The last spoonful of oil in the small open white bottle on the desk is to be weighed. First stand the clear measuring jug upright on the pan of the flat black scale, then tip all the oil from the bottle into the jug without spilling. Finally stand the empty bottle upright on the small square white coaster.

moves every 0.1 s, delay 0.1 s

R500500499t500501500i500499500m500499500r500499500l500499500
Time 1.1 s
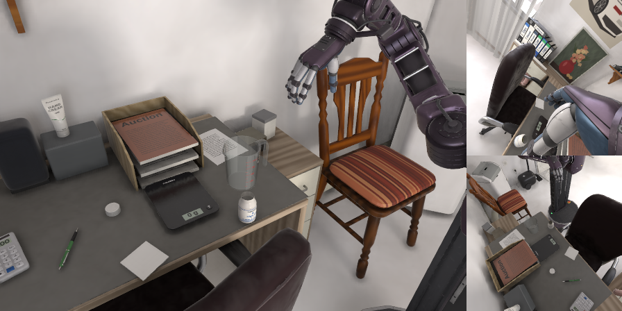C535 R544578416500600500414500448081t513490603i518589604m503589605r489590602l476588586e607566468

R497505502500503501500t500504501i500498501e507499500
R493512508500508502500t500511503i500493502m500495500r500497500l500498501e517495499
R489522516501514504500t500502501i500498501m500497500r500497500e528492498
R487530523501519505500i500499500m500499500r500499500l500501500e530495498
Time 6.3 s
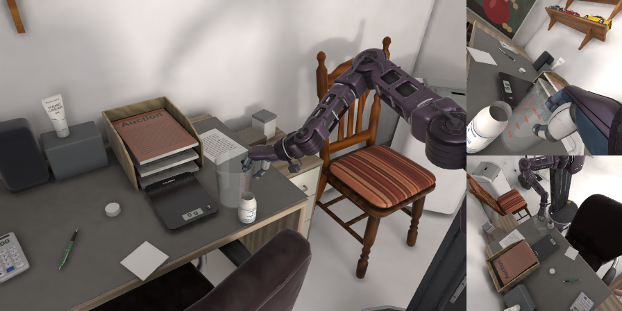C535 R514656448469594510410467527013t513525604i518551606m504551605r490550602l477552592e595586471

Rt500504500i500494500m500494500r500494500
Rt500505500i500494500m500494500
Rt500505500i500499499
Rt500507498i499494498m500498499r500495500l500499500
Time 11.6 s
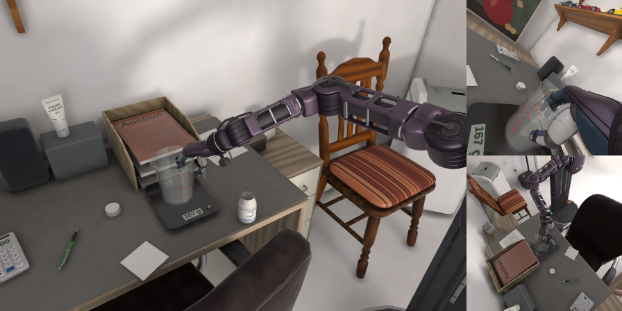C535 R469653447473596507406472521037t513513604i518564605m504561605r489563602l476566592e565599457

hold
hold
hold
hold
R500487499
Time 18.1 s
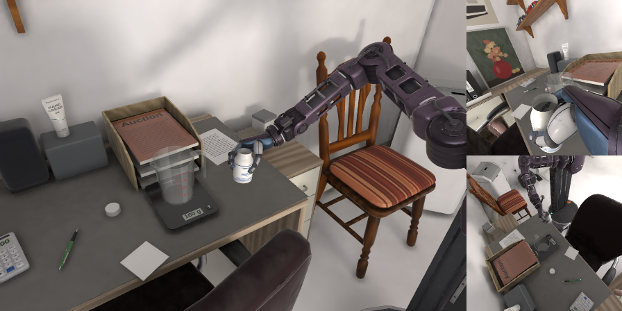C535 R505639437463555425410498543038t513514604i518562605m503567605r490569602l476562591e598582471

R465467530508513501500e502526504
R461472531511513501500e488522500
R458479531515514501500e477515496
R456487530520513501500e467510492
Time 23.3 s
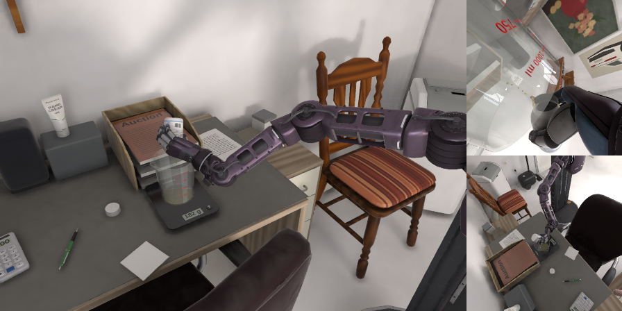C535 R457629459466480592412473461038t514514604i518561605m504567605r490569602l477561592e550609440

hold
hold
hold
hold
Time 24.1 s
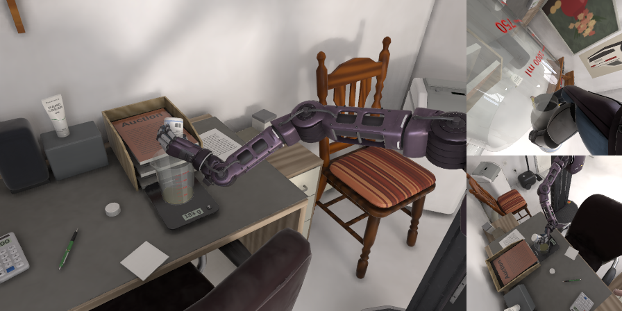C535 R457629459466480592412473461038t514514604i518561605m504567605r490569602l477561592e550609440

hold
hold
hold
hold
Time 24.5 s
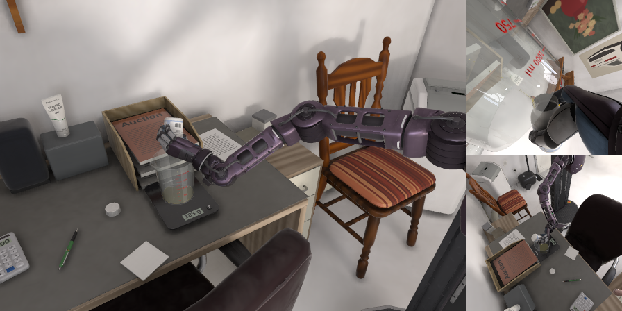C535 R457629459466480592412473461038t514514604i518561605m504567605r490569602l477561592e550609440

hold
hold
R502499499
hold
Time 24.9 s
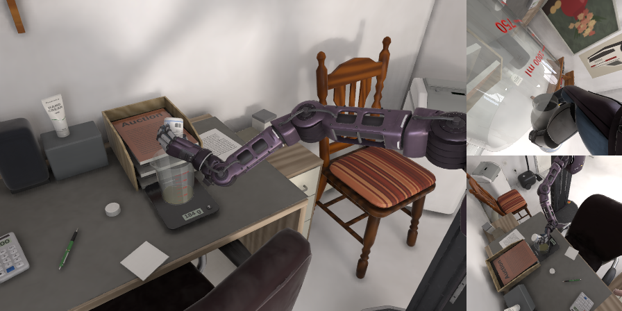C535 R457629459466480592412473461038t514514604i518561605m504567605r490569602l477561592e550609440

R502499500
hold
hold
hold
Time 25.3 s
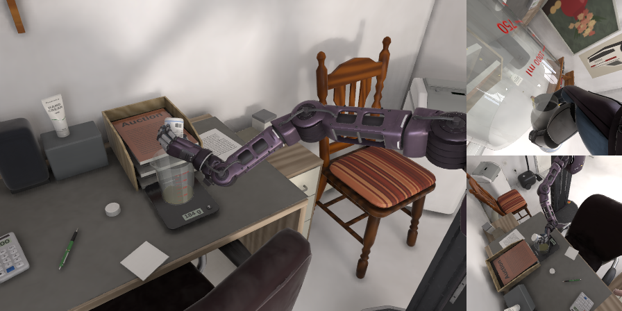C535 R457629459466480592412473461038t514514604i518561605m504567605r490569602l477561592e551609440

hold
hold
hold
hold
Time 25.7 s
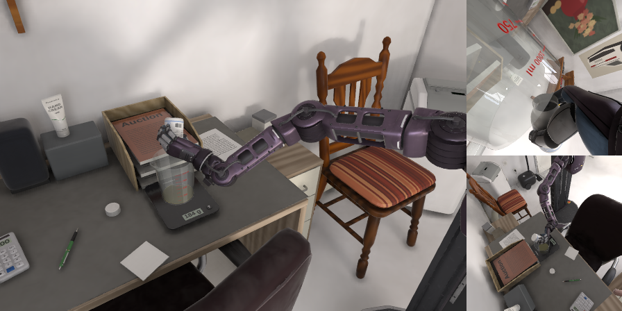C535 R457629459466480592412473461038t514514604i518561605m504567605r490569602l477561592e551609440

hold
hold
hold
hold
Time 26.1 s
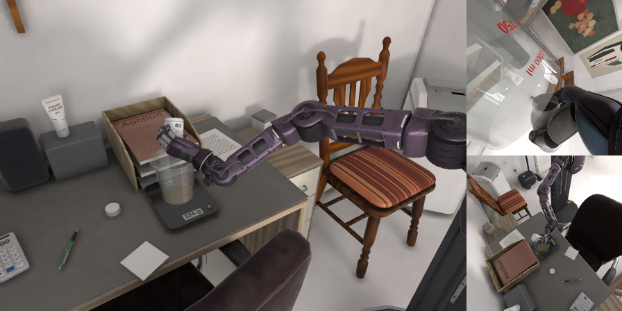C535 R457629459466480592412473461038t514514604i518561605m504567605r490569602l477561592e551609440

R501497501492500501500
R502496503484500501500
R502495506475500501500
R502494508470500501500
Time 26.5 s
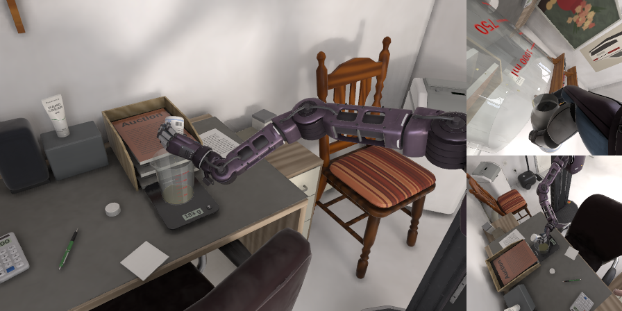C535 R457629460466492594412467465038t514514604i518561605m504567605r490569602l477561592e551607441

R501493509465500501500
R501493509463500502500
R501493509462500502500
R502493508463500502500
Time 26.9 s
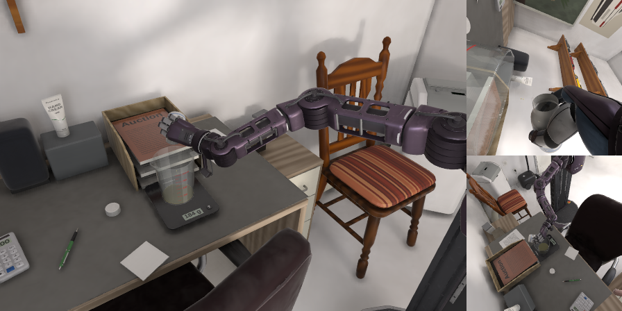C535 R457628464466534588413453484038t514514604i518561605m504567605r490569602l477561592e555603447

R501493506462500501500
R501494503463500501500
R500495501463500502500
R500496500463500502500
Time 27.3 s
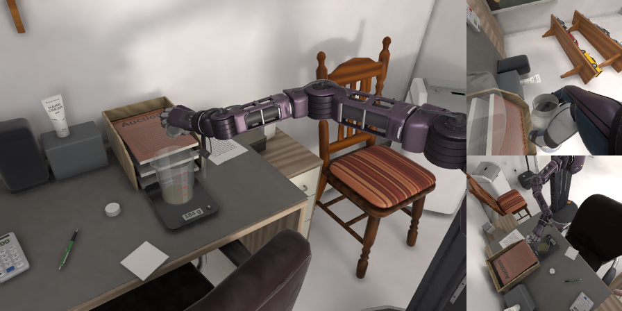C535 R457628466465571561414449510038t514514604i518561605m504567605r490569602l477561592e559599451

R499496499462500502500
R498496494462501503500
R494494481463503504500
R490493467464505504500
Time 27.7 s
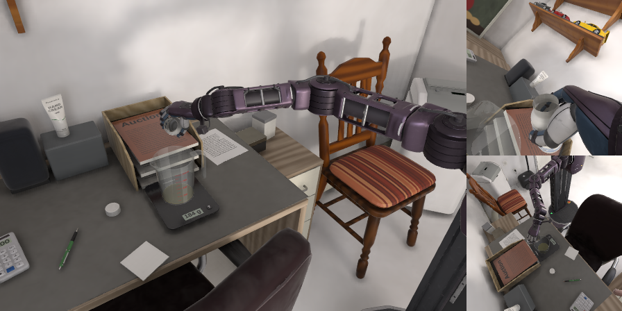C535 R456628463462590520417457535038t514514604i518561605m504567605r489569602l477561592e561597453

R485492455467506505500e485498486
R483493449469508505500e483498483
R482496446471508505500
R482502445473508505500
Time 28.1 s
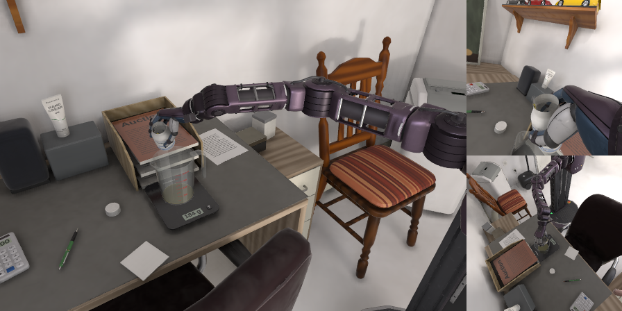C535 R450625445455588483424472558038t514514604i518561605m504567605r489569602l477561592e556596449

R485511445476507504500
R489520445479506504500
R492529447483504503500
R494534451487503503500
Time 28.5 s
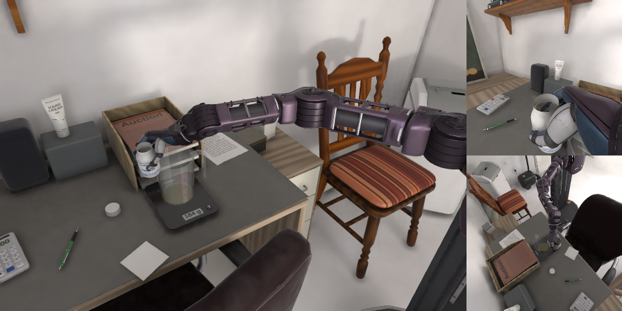C535 R444629427448578464430486570038t514514604i518561605m504567605r489569602l477561592e549599440

R496540455491503502500
R497544458494502501500
R497546460495502501500
R497544462496501501500e490522467
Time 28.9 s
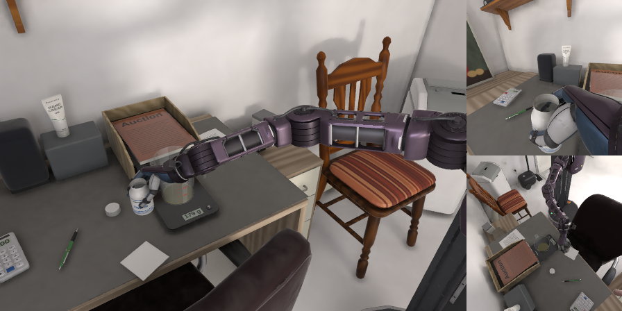C535 R441646407445570455433495574038t514514604i518561605m504567605r489569602l476561592e545607432

R499541466497501501500e492520468
R500537471497501500500
R501531480
R501525488
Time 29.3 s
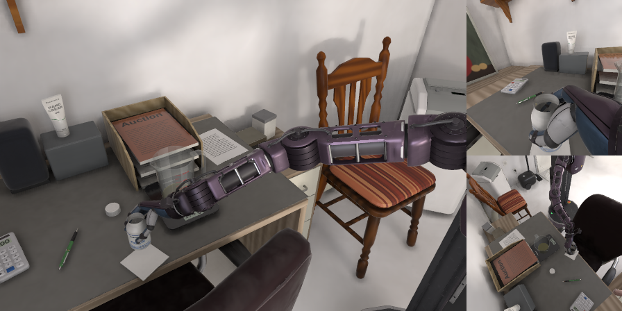C535 R439662394444568452434498575038t514514604i518561605m504567605r489569602l476561592e542615419

R501515495500500501500
hold
hold
hold
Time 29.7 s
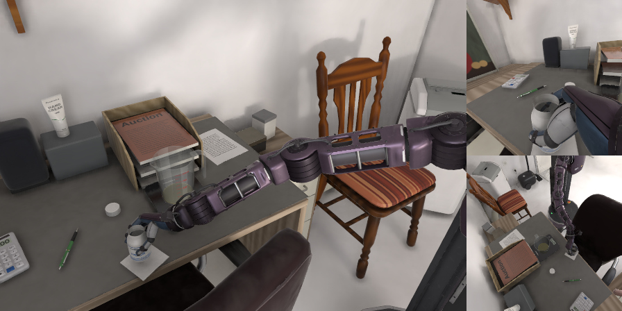C535 R439668392443567452434498575038t514514604i518561605m504567605r489569602l476561592e541619414

hold
hold
hold
hold
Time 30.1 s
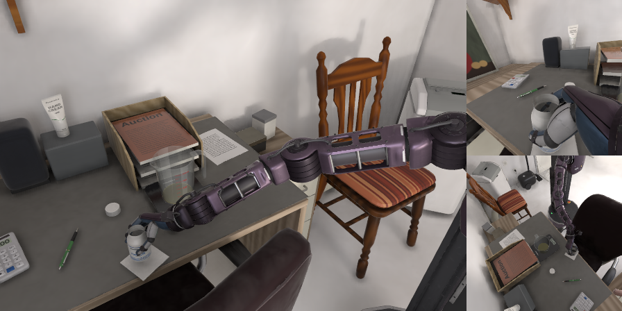C535 R439668392443567452434498575038t514514604i518561605m504567605r489569602l476561592e541619414

hold
hold
hold
R502504500
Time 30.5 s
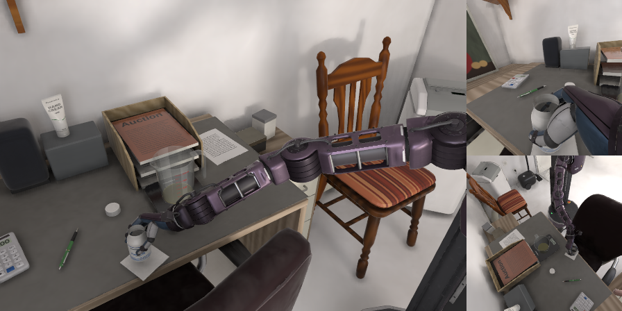C535 R439668392443567452434498575038t514514604i518561605m504567605r489569602l476561592e541619414

R502510500501500499500
R503514500
R503513500501501499500
R503510501501501499500
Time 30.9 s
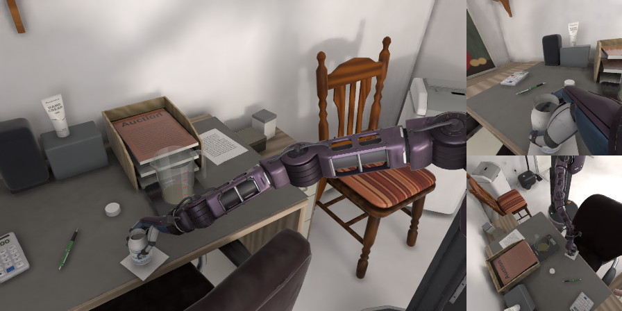C535 R439672392444568453434498575038t514514604i518561605m504567605r489569602l476561592e541621411

R502507500
R502504500501500500500
hold
hold
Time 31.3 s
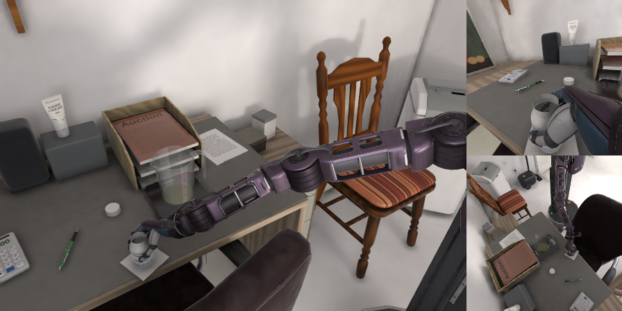C535 R439674392444569454435497576038t514514604i518561605m504567605r489569602l477561592e541622409

R501500500
hold
hold
hold
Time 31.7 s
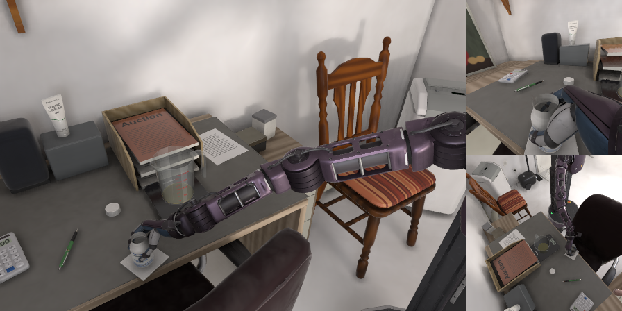C535 R439674392444569454435497576038t514514604i518561605m504567605r490569602l477561592e541623408

hold
hold
hold
hold
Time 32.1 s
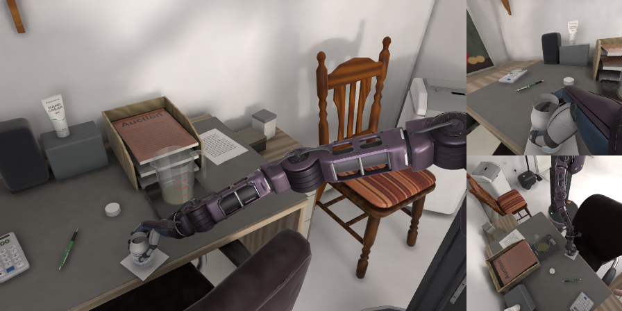C535 R439674392444569454435497576038t514514604i518561605m504567605r490569602l477561592e541623408

Rt500513498i499494499m500496499r500498500
Rt500503500i500498500m500499500r500499500
Rt500498500i500502500m500502500r500502500l500502500
Rt500497500i500504500m500504500r500504500l500504500
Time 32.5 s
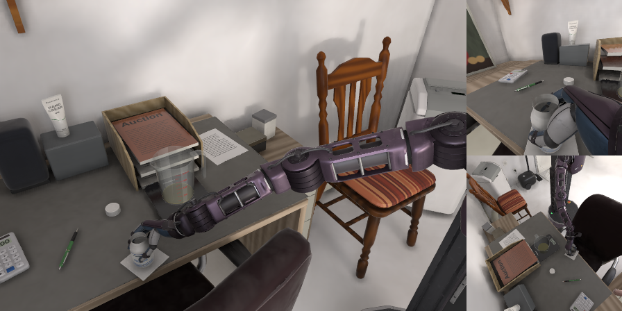C535 R439674393444569454435497576040t514512605i518562605m504567605r490569602l477561592e541623408

Rt500494500i500509500m500507500r500507500l500509500
Rt499482500i500520500m500517500r500517500l500520497
Rt499479499i500523499m500518500r500517500l499521494
Rl500513495
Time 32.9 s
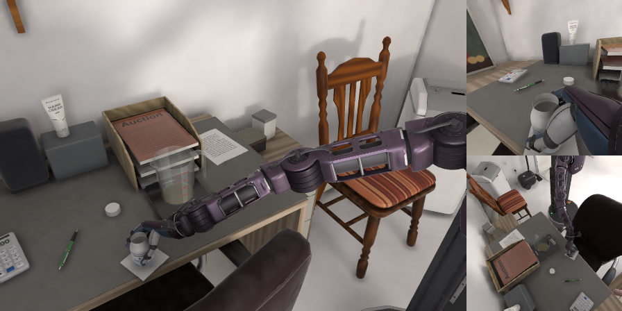C535 R439675393444569454435497576068t514499605i519578606m504581606r489582603l476578590e541623408

Rl500506497
Ri499501500
Rl500504498
hold
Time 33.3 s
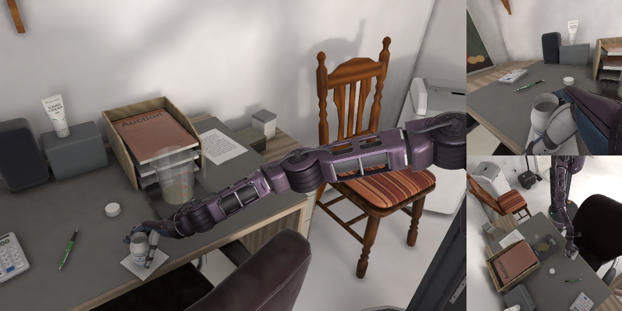C535 R439675393444569454435497576081t513489603i518589604m504589605r489590602l476587586e541623408

hold
hold
hold
hold
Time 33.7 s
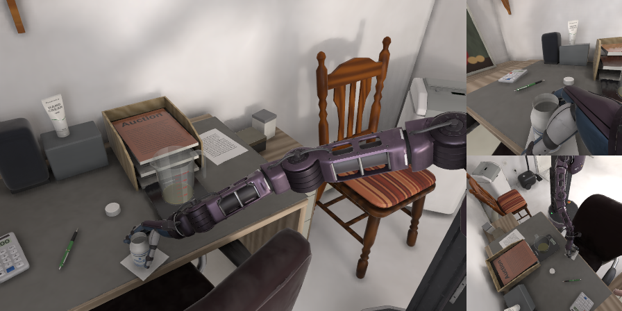C535 R439675393444569454435497576081t513489603i518589604m504589605r489590602l476588586e541623408

hold
hold
hold
hold
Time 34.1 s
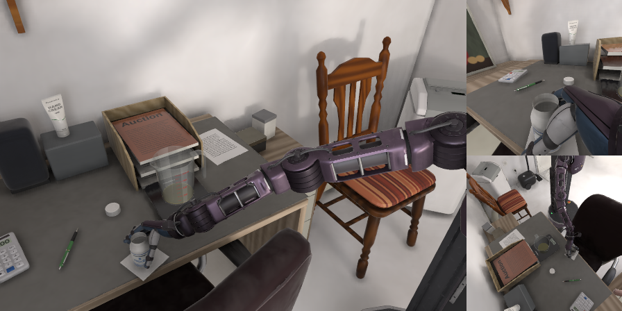C535 R439675393444569454435497576081t513489603i518589604m504589605r489590602l476588586e541623408

hold
hold
hold
hold
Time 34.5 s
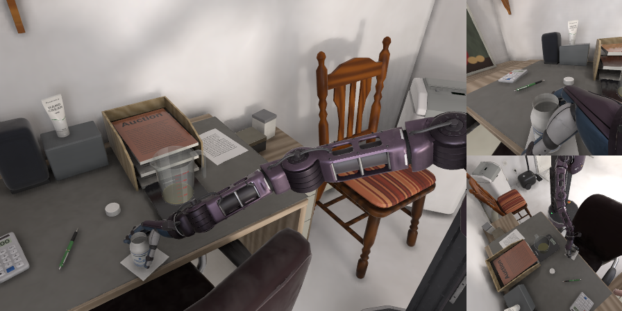C535 R439675393444569454435497576081t513489603i518589604m504589605r489590602l476588586e541623408

hold
hold
hold
hold
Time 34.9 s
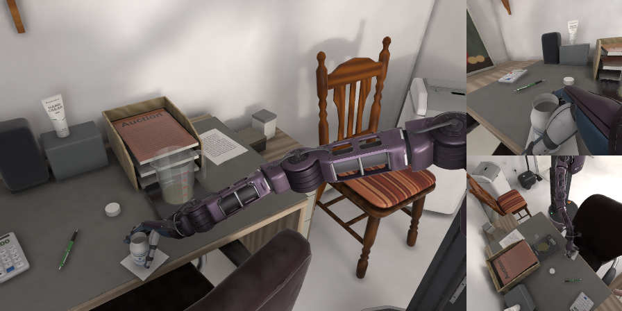C535 R439675393444569454435497576081t513489603i518589604m504589605r489590602l476588586e541623408

hold
hold
hold
hold
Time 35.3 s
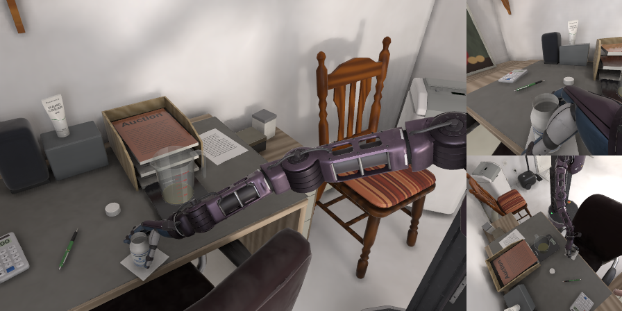C535 R439675393444569454435497576081t513489603i518589604m504589605r489590602l476588586e541623408

hold
hold
hold
hold
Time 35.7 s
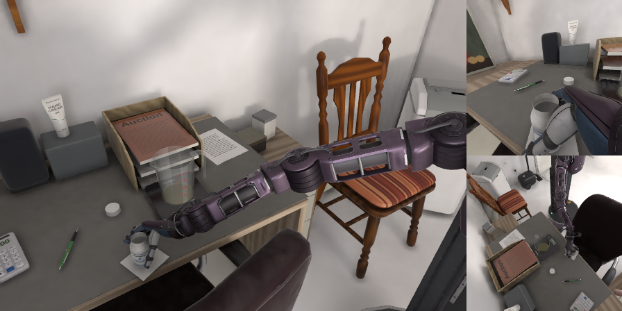C535 R439675393444569454435497576081t513489603i518589604m504589605r489590602l476588586e541623408

hold
hold
hold
hold
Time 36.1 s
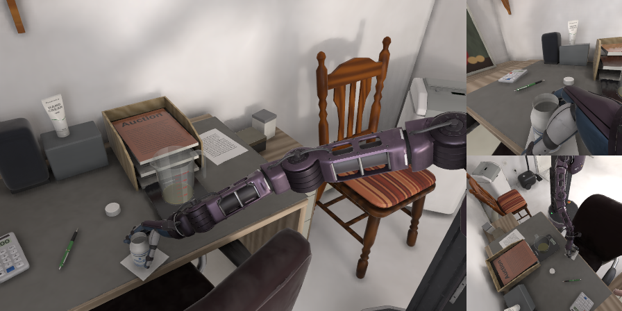C535 R439675393444569454435497576081t513489603i518589604m504589605r489590602l476588586e541623408

hold
hold
hold
hold
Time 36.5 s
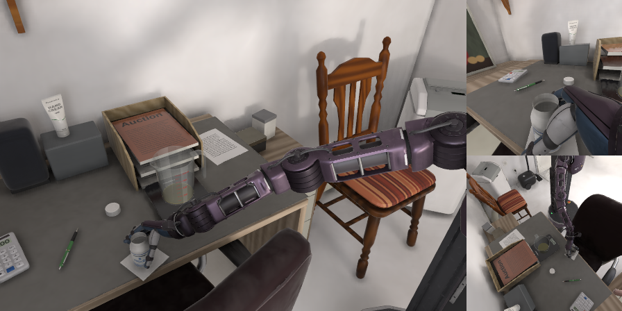C535 R439675393444569454435497576081t513489603i518589604m504589605r489590602l476588586e541623408

hold
hold
hold
hold
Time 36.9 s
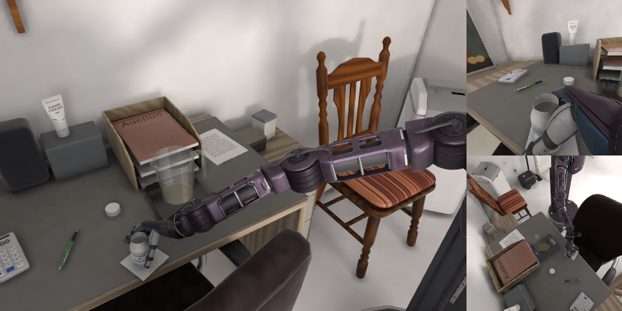C535 R439675393444569454435497576081t513489603i518589604m504589605r489590602l476588586e541623408

hold
hold
R503499501
R508496506
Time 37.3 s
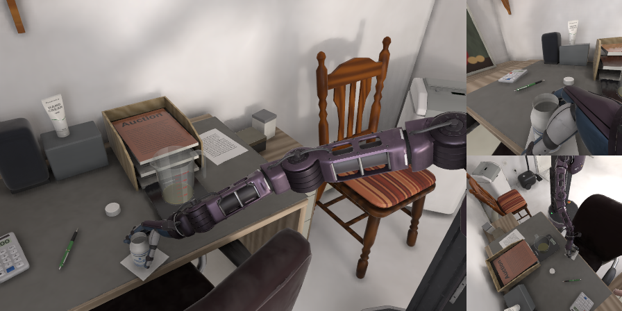C535 R439675392444569454435497576081t513489603i518589604m504589605r489590602l476588586e541623408

R515492512
R522487519
R527483522
R529477524e516479552
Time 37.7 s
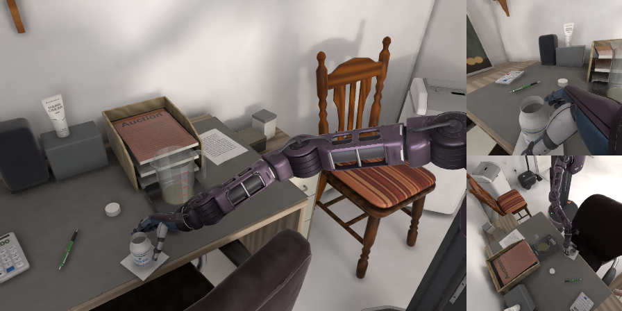C535 R445672398444569454435497576081t513489603i518589604m504589605r489590602l476588586e544621420

R528473523
R524470520
R520472515
R515476511
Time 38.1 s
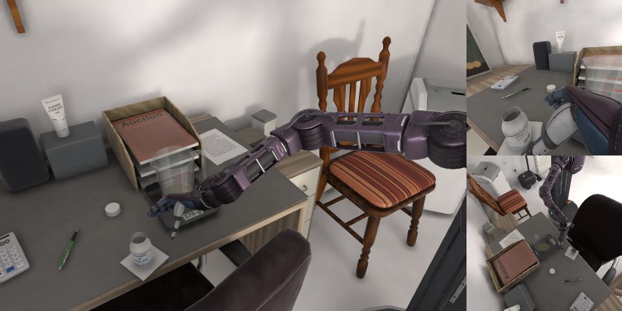C535 R455662406444569454435497576081t513489603i518589604m504589605r489590602l476588586e550613438

R511482508
R506490505
hold
hold
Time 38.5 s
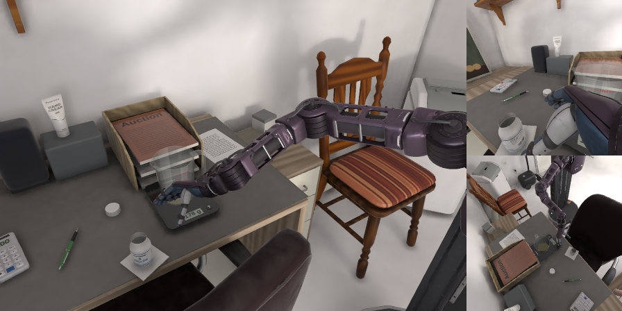C535 R459656409444569454435497576081t513489603i518589604m504589605r489590602l476588586e554609444

R501499499
hold
hold
hold
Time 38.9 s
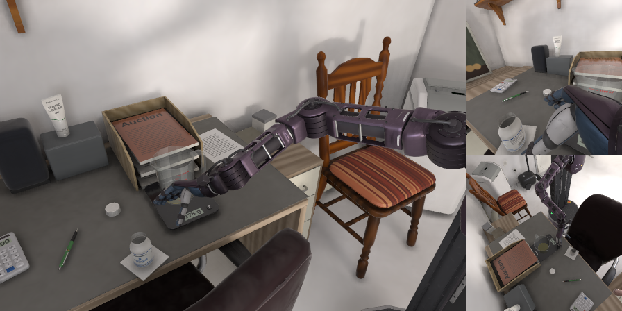C535 R459656409444569454435497576081t513489603i518589604m504589605r489590602l476588586e554608445

hold
hold
hold
hold
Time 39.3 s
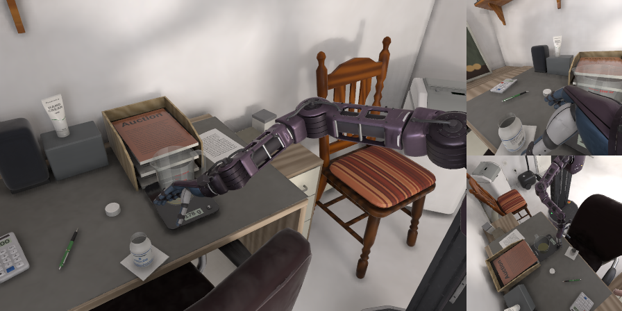C535 R459656409444569454435497576081t513489603i518589604m504589605r489590602l476588586e554608445

hold
hold
hold
hold
